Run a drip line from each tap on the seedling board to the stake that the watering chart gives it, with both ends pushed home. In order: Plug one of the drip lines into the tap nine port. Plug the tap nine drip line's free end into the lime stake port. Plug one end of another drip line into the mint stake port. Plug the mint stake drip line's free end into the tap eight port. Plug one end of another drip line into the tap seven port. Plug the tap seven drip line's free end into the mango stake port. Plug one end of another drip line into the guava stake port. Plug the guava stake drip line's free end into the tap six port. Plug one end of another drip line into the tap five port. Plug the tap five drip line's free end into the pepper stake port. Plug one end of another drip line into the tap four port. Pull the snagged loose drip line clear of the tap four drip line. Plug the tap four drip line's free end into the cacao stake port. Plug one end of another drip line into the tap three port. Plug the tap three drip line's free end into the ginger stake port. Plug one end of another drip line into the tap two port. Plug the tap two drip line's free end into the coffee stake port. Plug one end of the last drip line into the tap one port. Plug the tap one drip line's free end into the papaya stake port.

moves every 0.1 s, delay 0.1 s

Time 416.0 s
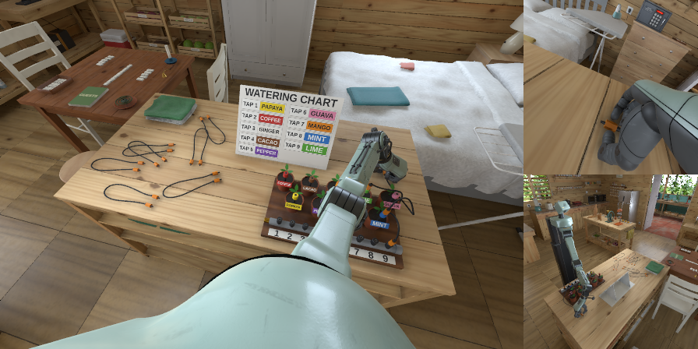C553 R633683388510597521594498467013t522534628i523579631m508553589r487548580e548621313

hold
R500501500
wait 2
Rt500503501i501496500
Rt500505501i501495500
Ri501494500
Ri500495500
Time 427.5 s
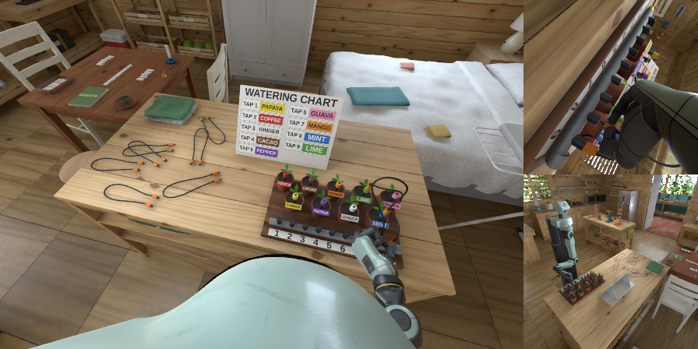C553 R589661312570525567430510571001t524540629i525567631m508555575r487552567e491667241

hold
hold
hold
hold
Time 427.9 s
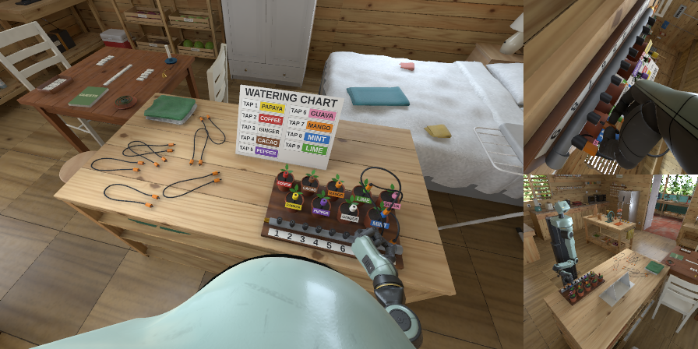C553 R589661312570525567430510571001t524540629i525567631m508555575r487552567e491667241

hold
hold
hold
hold
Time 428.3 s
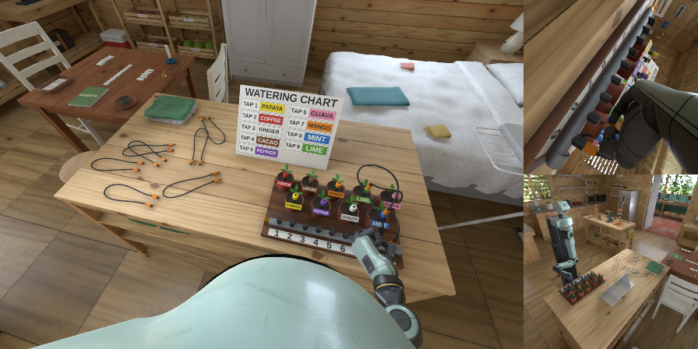C553 R589661312570525567430510571001t524540629i525567631m508555575r487552567e491667241

hold
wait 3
R500501500
hold
R500502500t499504498
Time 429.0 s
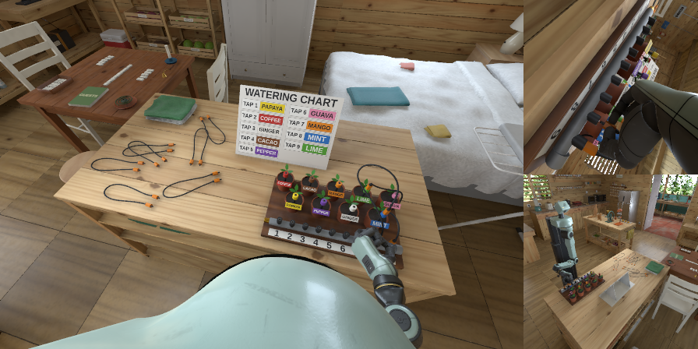C553 R589661312570525567430510571001t524540629i525567631m508555575r487552567e491667241

hold
R499501500
R500501500
R500501500
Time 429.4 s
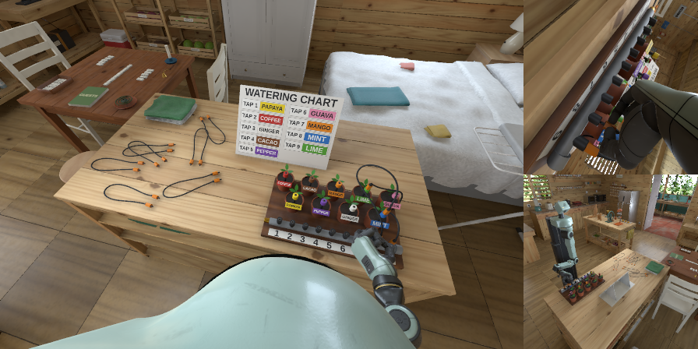C553 R589661312570525567430510571001t523540629i525567631m508555575r487552567e491667241

R500502500
hold
R500502500
R501502500t501506498i501494496
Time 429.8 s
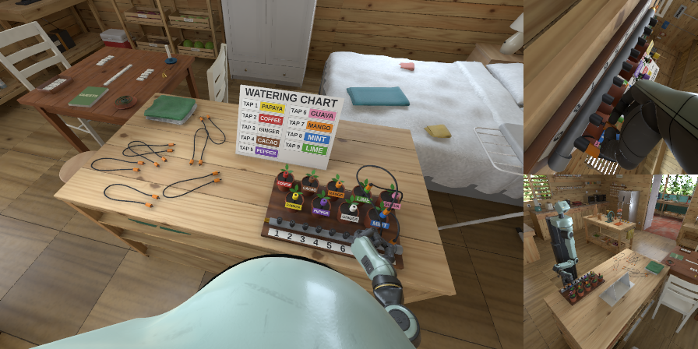C553 R589662312570525567430510571001t522540629i525567631m508555575r487552567e491667241

R500502500t502507497i502493495
R500502499t502508497i502492495
R500503499t502509496i502491495
R500503500t502510495i501490494
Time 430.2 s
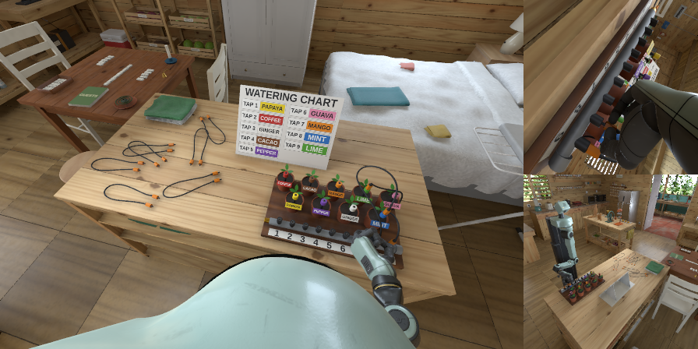C553 R589662312570524567430510571001t522540629i525567631m508555575r487552567e491667241

R500503500t503511495i502489494
R500504500t503511495i502489494
hold
R500504500
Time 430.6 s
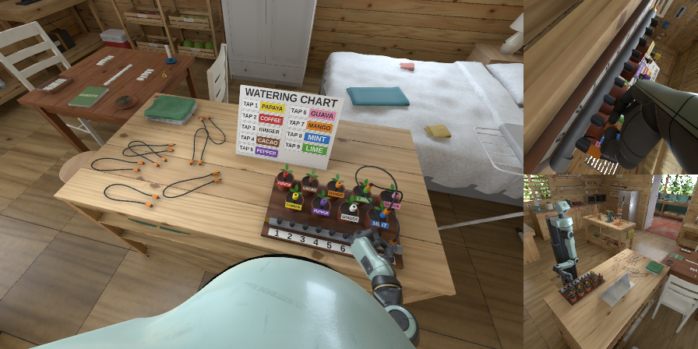C553 R589663312570524567430510571001t522541629i525567631m508555575r487552567e491667241

R500504500
hold
R500500500
hold
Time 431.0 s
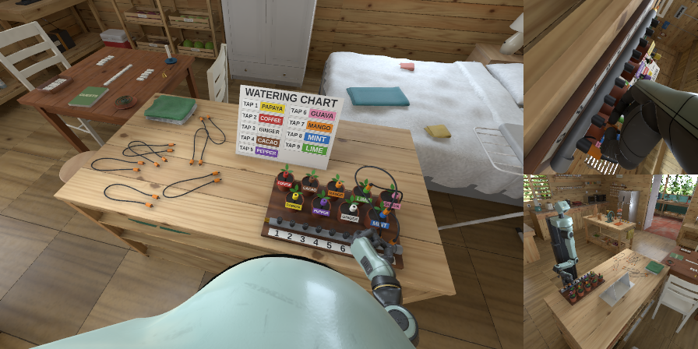C553 R589663312570524567430510571001t522541629i525567631m508555575r487552567e491667241

hold
hold
hold
hold
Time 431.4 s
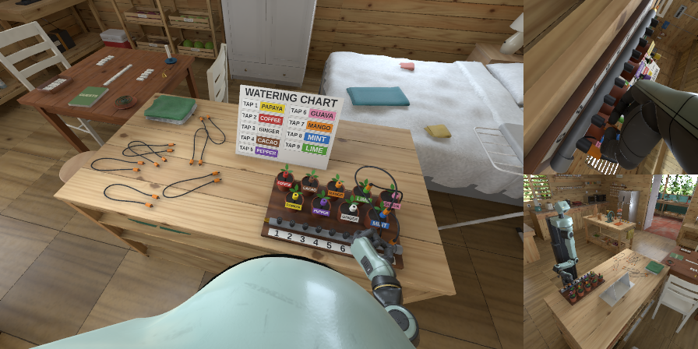C553 R589663312570525567430510571001t522540629i525567631m508555575r487552567e491667241

Rt503509496i502491495
Rt501504498i501496498
Rt500499500i500501500
hold
Rt500499500
Rt500499500i500501500
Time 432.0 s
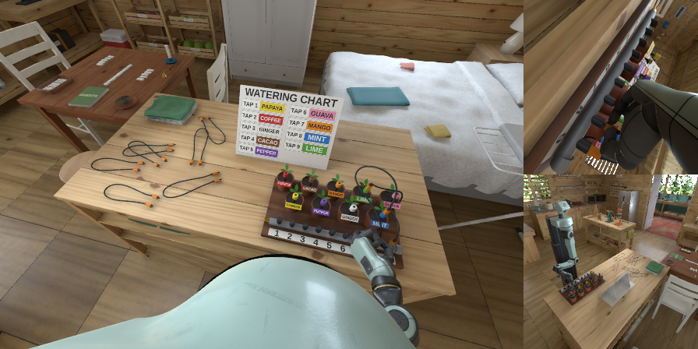C553 R589663312570525567430510571002t522539629i525568631m508555575r487552567e491667241

Rt500497500i499503500
Rt500493500i499508500m500499503r500499502
Rt501493501i499510500m500499507r500497507
Rt500497500i499507500r500497508
